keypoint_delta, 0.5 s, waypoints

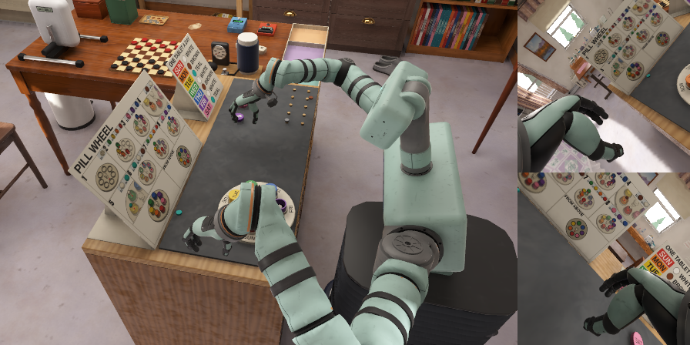R -38 799 1016, 0 100 -1, -98 0 18, 47, tips 12 9 104, 18 69 105, 3 69 105. L -89 671 445, 0 100 0, 96 0 -29, 45, tips 13 -11 105, 18 -69 106, 3 -68 105. Camera 881, 1 72 70, 100 -1 0

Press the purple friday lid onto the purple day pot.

R475527586500501485501501519t500500500i500500500m500500500 L500500500504500499495500501t500501500i500500500m500500501
